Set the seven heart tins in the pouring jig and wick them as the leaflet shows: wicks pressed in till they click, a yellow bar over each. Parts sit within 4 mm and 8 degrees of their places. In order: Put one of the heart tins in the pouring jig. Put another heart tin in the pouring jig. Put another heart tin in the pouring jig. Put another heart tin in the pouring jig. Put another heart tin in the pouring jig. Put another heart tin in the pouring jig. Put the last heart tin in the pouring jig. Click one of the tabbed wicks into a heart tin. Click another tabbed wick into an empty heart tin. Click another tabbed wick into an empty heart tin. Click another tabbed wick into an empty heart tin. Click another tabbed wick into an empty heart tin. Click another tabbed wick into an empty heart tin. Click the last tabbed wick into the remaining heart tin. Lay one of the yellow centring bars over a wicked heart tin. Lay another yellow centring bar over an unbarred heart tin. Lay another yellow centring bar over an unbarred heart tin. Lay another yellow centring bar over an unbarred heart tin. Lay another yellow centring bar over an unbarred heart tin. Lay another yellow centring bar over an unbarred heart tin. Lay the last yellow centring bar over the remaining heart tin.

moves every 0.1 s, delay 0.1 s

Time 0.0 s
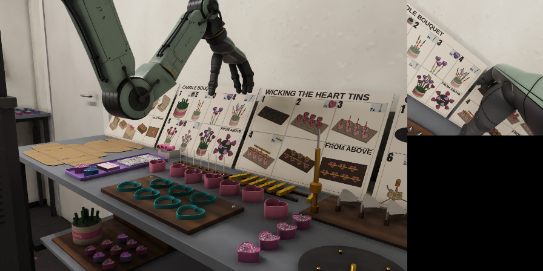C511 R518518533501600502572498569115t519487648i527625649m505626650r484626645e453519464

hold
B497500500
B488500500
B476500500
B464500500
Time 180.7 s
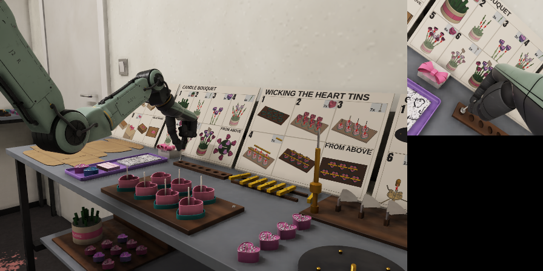C511 R480565549505600507572491569000t519548649i522566650m508552580r487549572e417537450

R497479488
R496487476
R494495467
R494499463t501504499i501495499
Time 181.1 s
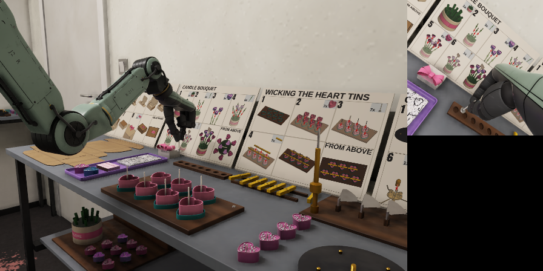C511 R479557543506600507572491569000t519548649i522566650m508553581r487549573e416538448

R494501462t501505498i501495498
R495500462t501506498i501494498m500500499r500501499
R497499461t501507498i501494498m500501498r500501498
R497500461m500501497
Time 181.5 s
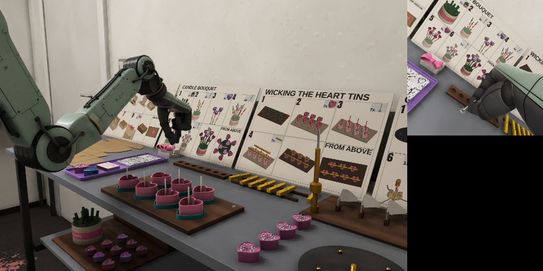C511 R476556527506600507572491569000t520548648i522565650m508553581r487550572e412544437

R495501461r500500498
R493500461i501493498
R492500461
R493500460
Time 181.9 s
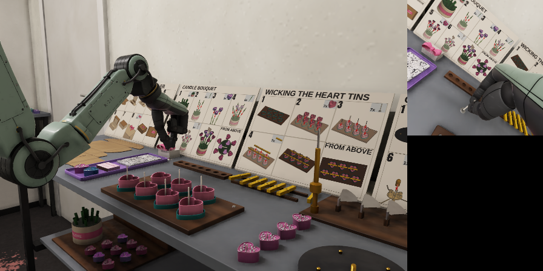C511 R474556509506600507572491569000t520548648i522565650m508554578r487550570e407549425

R494500463
R495500467
R496501471
R497503474
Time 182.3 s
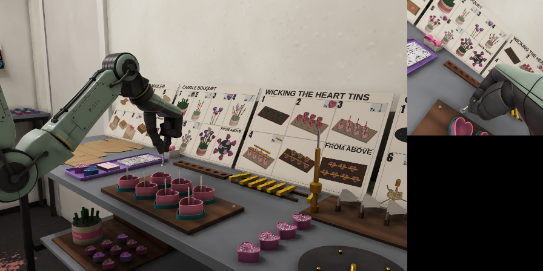C511 R471556493506600507572491569000t520548648i522565650m508553578r487550570e401551415

R498508479
R498513488t501504499i501496499
R499515495t501503499m500500501r500500501
R500515498i500496499m500499502r500500502
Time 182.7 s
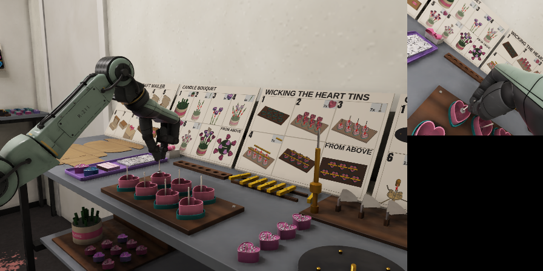C511 R470559484505600507572491569000t520548649i522565651m508553578r487550570e395552408

R501512499m500499503
R501509500r500499502
R501506500
hold
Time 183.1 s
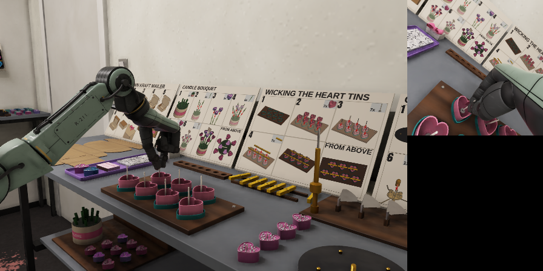C511 R470564484505600506572492569000t520547649i522565651m508552581r487550572e393553406

hold
hold
R500500500502500499500
R499501499504500497500
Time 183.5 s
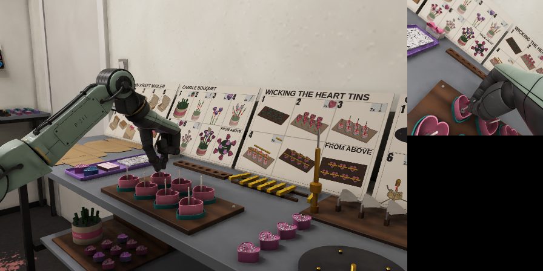C511 R470565484506600507572491569000t520547649i522565651m508552581r487549573e393553406

R499501499505500497500
R498503500
R499503501
R500504501
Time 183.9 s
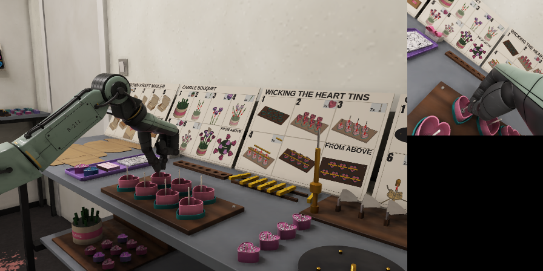C511 R470566484508599512572486568000t520547649i522565651m508552581r487549573e389553403

R501503501
R500502500
R500502500
hold
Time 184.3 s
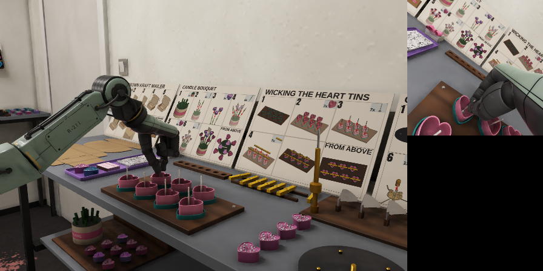C511 R470567484509599512572486568000t520548649i522565651m508552581r487549573e389553402

R501502500
R501503501
Rt501505499i501496498
R500502501i501495498
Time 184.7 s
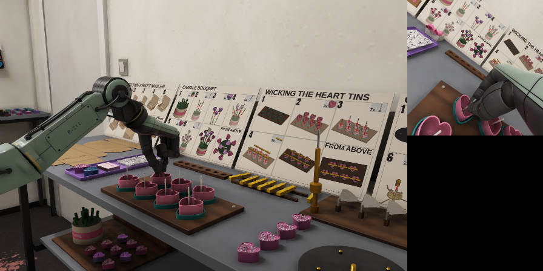C511 R470567484508599512572486568000t520548649i522565651m508552581r487549573e389553402

Rt501506498i501495498m500500499r500501499
R500502500t501507498i501494498m500501498r500501498
R500502500m500501497
R500502501r500501498
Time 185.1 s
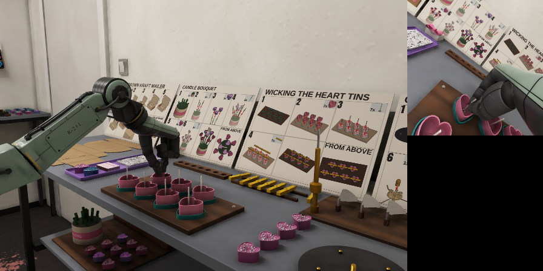C511 R470568484508599512572486568000t519549648i522564650m508553580r487550571e389553402

hold
hold
Rt501504499
R500499500m500500499
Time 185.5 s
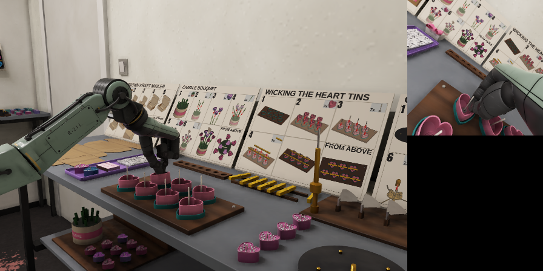C511 R470568484508599512572486568000t519551648i523562649m508554578r487551570e389553402

R500500500
hold
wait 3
R500499500
R500497500
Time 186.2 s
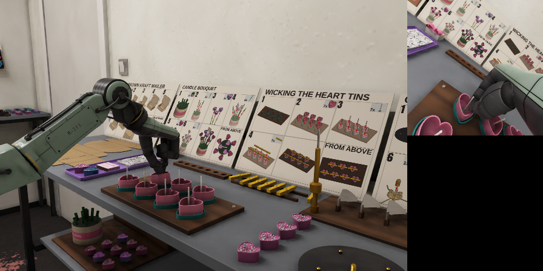C511 R470568484508599512572486568000t519551648i523562649m508554578r487551570e389553402

R500496500t501501499i500499499m500499503r500499502
R501496500t501498500i500502500m500500507r500498506
R501497500t501492501i499508501m500497507r500497508
R500498500t500495501i499505501m500500508r500498508
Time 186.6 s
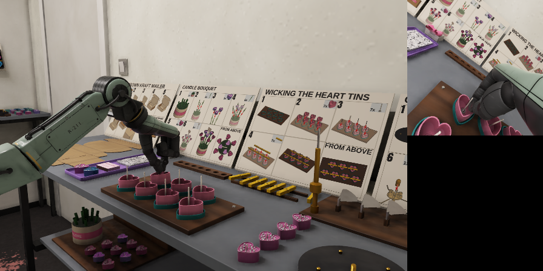C511 R470567484509599512572486568000t519550648i523563649m508553581r487550572e389553403

R500498500t500493501i499507501m500500506
Rt500493500i499507500m500500503
Rt500492500i499507500m500500502
R499500500i499505500
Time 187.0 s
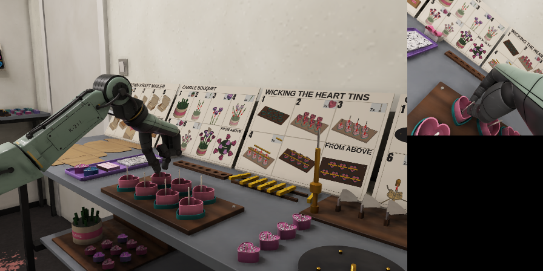C511 R470566484508599512572486568001t519542649i521571650m508552589r487548580e389553403

hold
R500500500
R500499500
R500494500
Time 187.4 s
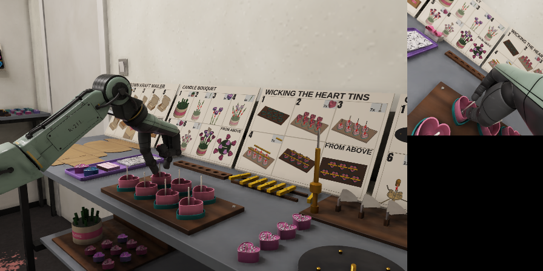C511 R470566484508599512572486568008t519536649i521575650m508552590r487548580e389553403

R501487500
R503482499
R506480498500501500500
R514487495500507501500
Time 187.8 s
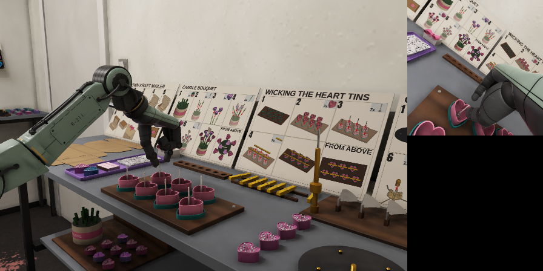C511 R471560484509599512572485568008t519536649i521575650m508552590r487548580e392553405

R522494493500514501500t500503500i500498500
R527498492499517501500t500504499i500497499m500500499r500501499
R530498491499518500500t501507498i501494498m500500496r500500497
R531498491500518500500t500501500i500499500m500501500r500501500
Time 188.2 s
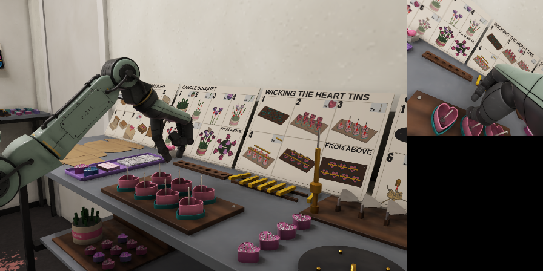C511 R481557481509599510585487552004t519539648i521573650m508552589r487548579e397552409

R531498491500518500500t500503500i500498500m500500499r500500499
R531500492499519500500t500503500i500497500m500500497r500500497
R531501493499519501500t500498501i500501501m500500501r500500501
R531501493499518500500
